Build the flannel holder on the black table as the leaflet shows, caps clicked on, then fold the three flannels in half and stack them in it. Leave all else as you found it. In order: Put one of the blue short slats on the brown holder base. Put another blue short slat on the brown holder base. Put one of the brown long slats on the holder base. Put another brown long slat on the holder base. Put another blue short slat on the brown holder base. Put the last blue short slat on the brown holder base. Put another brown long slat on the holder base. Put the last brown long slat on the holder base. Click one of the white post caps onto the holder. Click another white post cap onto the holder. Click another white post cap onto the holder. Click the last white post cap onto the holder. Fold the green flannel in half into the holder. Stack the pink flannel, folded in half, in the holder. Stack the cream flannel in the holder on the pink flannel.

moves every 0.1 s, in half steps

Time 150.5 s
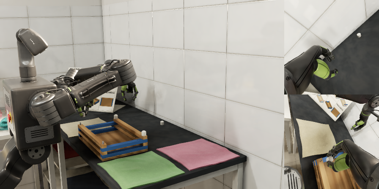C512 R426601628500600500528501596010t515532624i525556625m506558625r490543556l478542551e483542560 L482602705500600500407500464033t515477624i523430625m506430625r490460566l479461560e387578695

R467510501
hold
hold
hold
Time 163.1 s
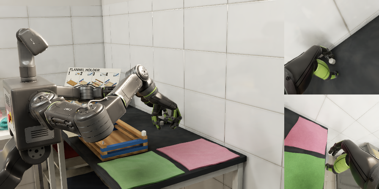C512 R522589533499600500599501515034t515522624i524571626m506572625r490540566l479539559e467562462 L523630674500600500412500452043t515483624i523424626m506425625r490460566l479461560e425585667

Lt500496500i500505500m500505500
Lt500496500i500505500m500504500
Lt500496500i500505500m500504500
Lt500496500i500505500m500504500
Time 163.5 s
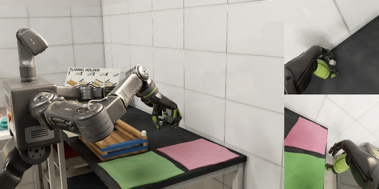C512 R522589533499600500599501515034t515522624i524571626m506572625r490540566l479539559e467562462 L523630674500600500412500452033t515478624i523431626m506430625r490460566l479461560e425585667

Lt500496500i500505500m501504500
Lt500496500i500506500m501504500
Lt500495500i500506500m500504500
Lt500495500i500506500m500505500
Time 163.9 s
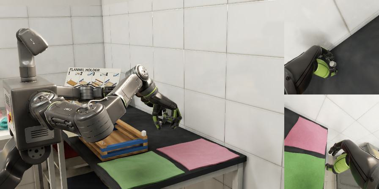C512 R522589533499600500599501515034t515522624i524571626m506572625r490540566l479539559e467562462 L523630674500600500412500452022t515473624i524438626m506435625r490460566l479461560e425585667

Lt500495500i500506500m500505500
Lt500495500i500506500m500505500
Lt500496500i500506500m500505500
Lt500499500i500503500m500501500
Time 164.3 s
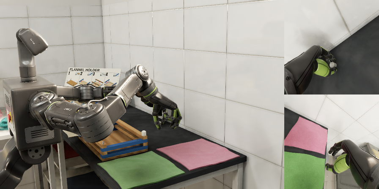C512 R522589533499600500599501515034t515522624i524571626m506572625r490540566l479539559e467562462 L523629674500600500412500452013t515470625i524443626m507440626r490460566l479461560e425585667

Lt500495498i499503498m500501499r500500499l500500499
Lt501490497i499504498m500503498r500500497l501500498
Lt501488496m499505498l501500497
Li499505498r500500497
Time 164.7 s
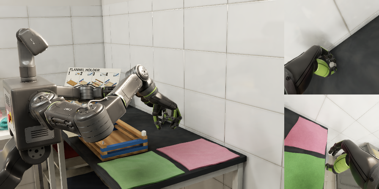C512 R522589533499600500599501515034t515522624i524571626m506572625r490540566l479539559e467562462 L523630674500600500412500452011t515468624i524443626m506439625r490460564l479461557e425585667

Li499506498r500500497l501500497
Lt501491498m500506498r500500497
Lr500500497l500499498
L497496501t501488497i498507498m500507497r500500497l500500498
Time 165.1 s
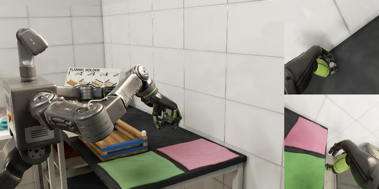C512 R522589533499600500599501515034t515522624i524571626m506572625r490540566l479539559e467562462 L523630674500600500412500452011t515468624i524444625m506440625r490460560l479461554e425585667

L496484500t502480493i498510496m500509495l500499498
L494468499t502478492i498511496m500510495r500499498l500499498
L494462499t502477492m499511495
L491462495t502478492r499499498l500499499
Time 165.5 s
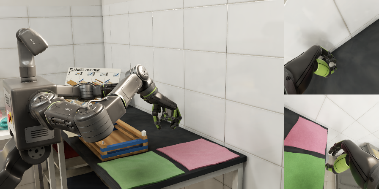C512 R522589533499600500599501515034t515522624i524571626m506572625r490540566l479539559e467562462 L523624674500600500412500452007t516465624i524448625m506439625r491459558l479460552e425583668

L478454478500504500500m499513495r499499499l500499499
L464448462500510500500t501481493i498506498m500514494
L457446455500512500500m500515493r500499499l500499499
L455448454499512502500
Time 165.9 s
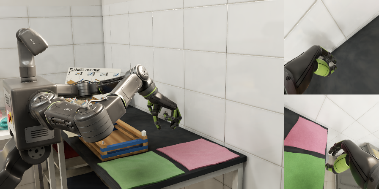C512 R522589533499600500599501516034t515522624i524571626m506572625r490540566l479539559e467562462 L516613665501600501409501458006t516465624i524448625m505439626r490458557l478458551e421582673

L458448454499512502500e483482520
L459450452499514502500
L455464443499522502500
L452480429499528502500
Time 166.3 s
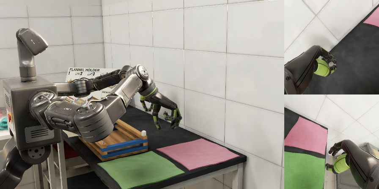C512 R522589533499600500599501515034t515522624i524571626m506572625r490540566l479539559e467562462 L507604653500600501404500471006t516465624i524448625m505439626r490458556l478458551e417579677

L451490426500530500500
L452490424500532500500
L452488424499532502500
L454488425499530502500e499498502
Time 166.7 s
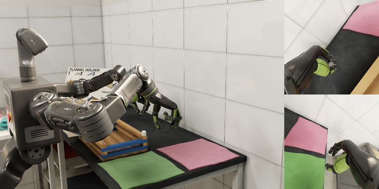C512 R522589533499600500599501515034t515522624i524571626m506572625r490540566l479539559e467562462 L497602636500600501400500493006t516465624i524448625m505439626r490458556l478458551e415581678

L454490425497530501500
L454488425497532501500
L453488427500532500500
L453488427500530500500
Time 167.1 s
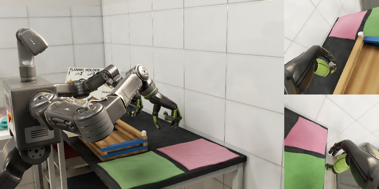C512 R522589533499600500599501515034t515522624i524571626m506572625r490540566l479539559e467562462 L488601620501600501401500517006t516465624i524448625m505439626r490458556l478458551e416581678

L454488425499530502500t500481493i498507497m500515492r500499499
L454488425499532502500
L452488424500532500500
L452488424500530500500
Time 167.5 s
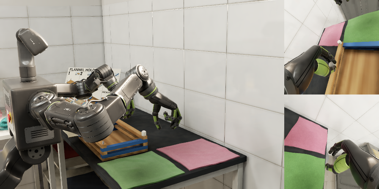C512 R522589533499600500599501515034t515522624i524571626m506572625r490540566l479539559e467562462 L478598603500600501408500539006t515465624i524448625m505439625r490457556l478458551e420581674

L456494422500526500500
L459500421498522499500
L460502420497520501500
L460502420499518502500e532494459
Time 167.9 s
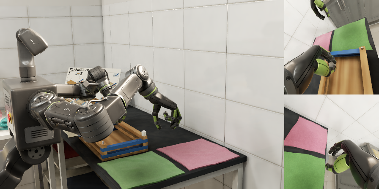C512 R522589533499600500599501515034t515522624i524571626m506572625r490540566l479539559e467562462 L470599585500600500416500554006t515465624i524448625m505439625r490457555l478458551e426581667

L460502420500520500500
L460502420500520500500
L459502421500520500500
L459504424498518499500
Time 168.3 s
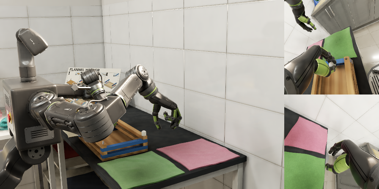C512 R522589533499600500599501515034t515522624i524571626m506572625r490540566l479539559e467562462 L462599568500600501425500566006t515465624i524448625m505439625r490457555l478458551e433580656

L468510434498510499500e522478460
L474518450e517460473
L486512473e509470485
L494504494
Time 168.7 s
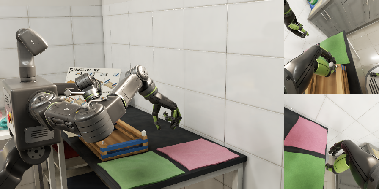C512 R522589533499600500599501515034t515522624i524571626m506572625r490540566l479539559e467562462 L458603558501600501427500568006t515465624i524448625m505439625r490457555l478458551e437574650

hold
hold
hold
hold
L498504499e501494498
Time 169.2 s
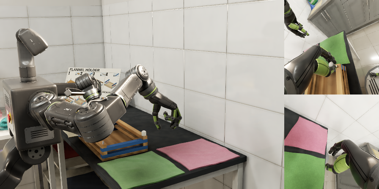C512 R522589533499600500599501516034t515522624i524571626m506572625r490540566l479539559e467562462 L458603559500600500427500568006t515465624i524448625m505439625r490457555l478458551e437574650

L498512499t500481493i498506497m501516492e500490504
L497514501e499488506
L497514501500502500500e499488506
L497514501i499504498m498514493e500490500
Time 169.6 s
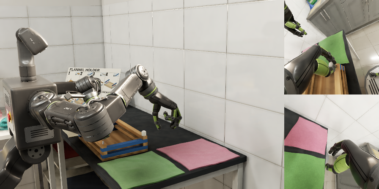C512 R522589533499600500599501515034t515522624i524571626m506572625r490540566l479539559e467561462 L458606558500600500427500568007t512465624i523450624m508438625r490457555l478458551e436572651

L499512502t503484494i499501499m498513494e500490500
L497506501t503487496i500499500e500496500
Lt503488496m499514493e501498498
Re497500498 L497500501t503488496i499501500
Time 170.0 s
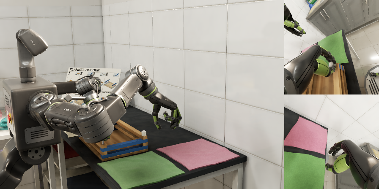C512 R522589533499600500599501515034t515522624i524571626m506572625r490540566l479539559e467562462 L458608558500600500427500568007t514465624i523448624m507438625r490457555l478458551e436571652

hold
hold
hold
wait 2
L499498502
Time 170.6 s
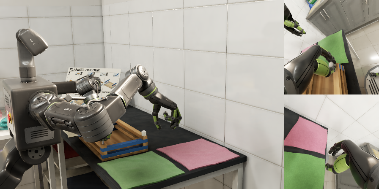C512 R522589533499600500599501516034t515522624i524571626m506572625r490540566l479539559e467562462 L458608558500600500427500568008t514466624i523448624m507438625r490457555l478458551e436571652

L499500502e502482501
L499504502e500478500
L499506502e500486500
L499506502e500494500
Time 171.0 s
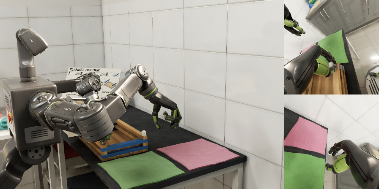C512 R522589533499600500599501515034t515522624i524571626m506572625r490540566l479539559e467561462 L458609558500600500427500569008t514466624i523448624m507439625r490457555l478458551e436568652

L499508502t503487496m499514494
L497508501
L497506501
L497502501
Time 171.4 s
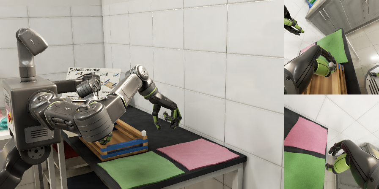C512 R522589533499600500599501515034t515522624i524571626m506572625r490540566l479539559e467561462 L458611558500600500427500568008t515466624i523448625m507439625r490457555l478458551e436568652

hold
hold
L497502501
L497506501
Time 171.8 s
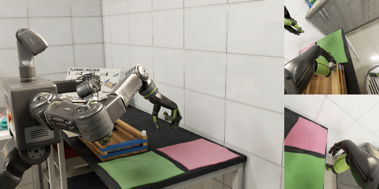C512 R522589533499600500599501515034t515522624i524571626m506572625r490540566l479539559e467561462 L458611558500600500427500568008t515466624i523448624m507439625r490457555l478458551e436568652

L497508501
L497510501t502484494m499514493
L498512503t502482494i499503499m499515493
L498514503t503480492i499504498m499516492
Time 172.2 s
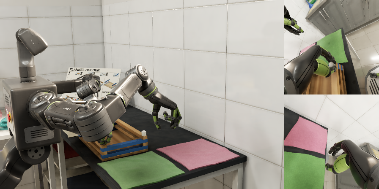C512 R522589533499600500599501515034t515522624i524571626m506572625r490540566l479539559e467561462 L458612558501600500427501569007t516466624i523448624m507440624r490457555l478458551e436569652

Li499503499m499514494
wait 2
L498506503
L499500502
L497494501
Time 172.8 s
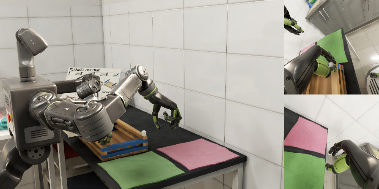C512 R522589533499600500599501515034t515522624i524571626m506572625r490540566l479539559e467562462 L458612558501600500427500569007t516466623i523448624m507440624r490457555l478458551e436569652

L497490501t502480493m498516492
L497490501
hold
hold
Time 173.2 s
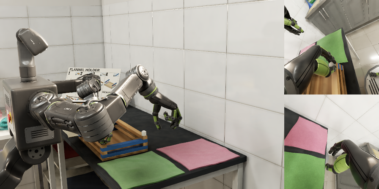C512 R522589533499600500599501515034t515522624i524571626m506572625r490540566l479539559e467561462 L458611558500600500427500569007t516466624i523448625m507439625r490457555l478458551e436568652

hold
L497492501
L499490502
hold
L497492501
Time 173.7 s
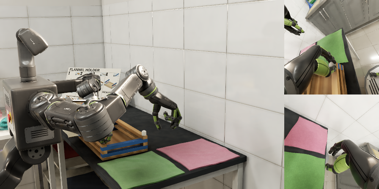C512 R522589533499600500599501516034t515522624i524571626m506572625r490540566l479539559e467561462 L459610559500600500427500569007t516466624i523448625m507439625r490457555l478458551e436568652

hold
hold
L497498501
L497500501
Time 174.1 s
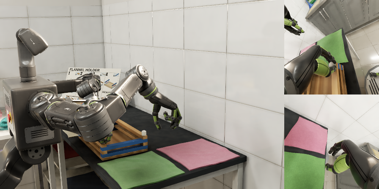C512 R522589533499600500599501515034t515522624i524571626m506572625r490540566l479539559e467561462 L458611558500600500427500569007t516466624i523448625m507439625r490457555l478458551e436568652

L497502501
L497500501
L497498501
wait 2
Lt500490497i500502499m499509496
Lt500501500i500500501m500501500
Lt500502500i500498500m500498500
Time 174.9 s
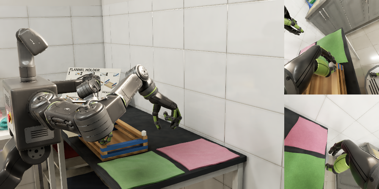C512 R522589533499600500599501515034t515522624i524571626m506572625r490540566l479539559e467561462 L458611558500600500427500569008t515467624i523447625m506439625r490457555l478458551e436569652

L498492503t500504500i500495500m501496500
L498474503t500510500i500486501m500490500r500501502l500501501
L499456502t500511500i501480500m500487500r500502506l501503503
L497466501t500507500i500483499m500492500r500501504l500501504
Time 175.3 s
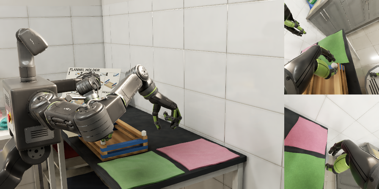C512 R522589533499600500599501515034t515522624i524571626m506572625r490540566l479539559e467561462 L459606559500600500427500568029t515475624i524434626m506429625r490459558l478459552e436566652

Li500493499m500499500r500501503l500501503
Li500501500m500503500r500501505l500499504
L497498501l501501504
R496498502t500494500i500506500m500506500 L498496503500498500500t500507500i500494500m500494500r500500504l501501504
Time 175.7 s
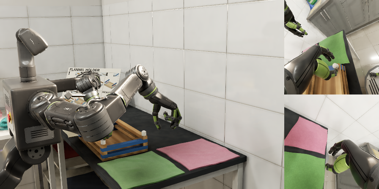C512 R522589533499600500599501516034t515522624i524571626m506572625r490540566l479539559e467561462 L458605559500600500427500568035t515478624i524428625m506428625r490460564l478460557e436565652

R491500511499496497500t500492500i500508500m500508500 L501490522500486500500t500508500i500492500m500493500
R486504520498494499500 L503482542500474500500m500494500r500500501
R483504525500492500500 L502478550500470500500
R483504525500492500500 L502478550500470500500
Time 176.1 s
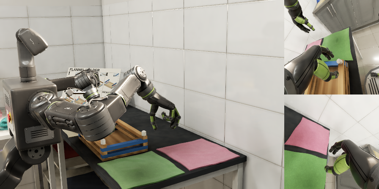C512 R520590536500600500598500519049t515515624i524579626m506579625r490540566l479539559e468561463 L459602566500600500417500556050t515486624i524421625m506421625r490460566l479461559e434563656

R482506522500492500500 L503476549500470500500
R482506522500492500500 L506478548500470500500
R479506527502492501500 L512488547500468500500e486480520
R476508532503492502500 L517498545498466499500
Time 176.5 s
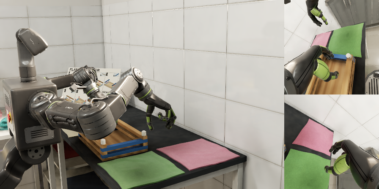C512 R516592541499600500597501525050t515515624i524579626m506580625r490540566l479539559e469561464 L461598576500600500407500536050t515486624i524421625m506421625r490460566l479461559e430559662

R475510534503492502500 L520502545497466501500
R477510535502490501500 L521502543497468501500
R478508533502490501500 L523502544497466501500
R476508532503490502500 L521502543497466501500
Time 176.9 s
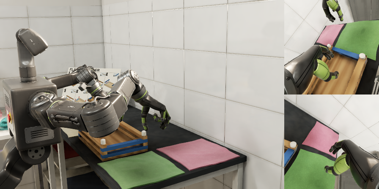C512 R511595548498600502595501532050t515515624i524579626m506580625r490540566l479539559e471560466 L466599586500600497401501511050t515486624i524421625m506421625r490460566l479461559e428559666

R476508532503492502500 L518500544497468501500
R476508532503492502500 L518500544497468501500
R476508532503490502500 L521502543497466501500
R476510532502490501500 L521502543498466499500
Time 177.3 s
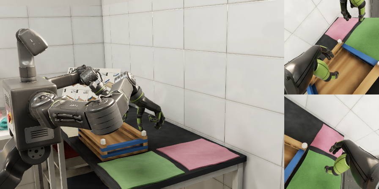C512 R506597555496600504592502538050t515515624i524579626m506580625r490540566l479539559e474559468 L470600595500600495401500485050t515486624i524421625m506421625r490460566l479461559e426560668

R476510532503492499500 L520500545498466499500
R475508534504492500500 L520500545497466501500
R476508532503490502500 L518500544497468501500
R479508532502490501500 L517500541497470501500
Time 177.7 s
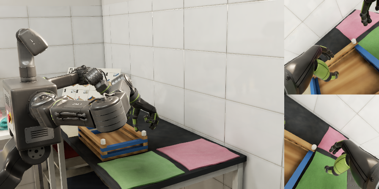C512 R501599562495600506589502545050t515515624i524579626m506580625r490540566l479539559e477559472 L475600604502600493408499461050t515486624i524421625m506421625r490460566l479461559e424561670

R486504520502494501500 L511498525500480500500
L502498508e501492498
hold
R496498500
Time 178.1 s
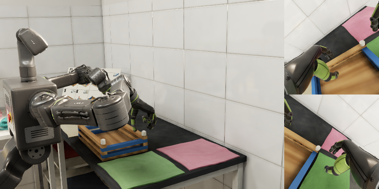C512 R500600565494600506588502547050t515515624i524579626m506580625r490540566l479539559e478558473 L477600608502600493412499453050t515486624i524421625m506421625r490460566l479461559e424560670

hold
B498493500
B494482500
B489470500
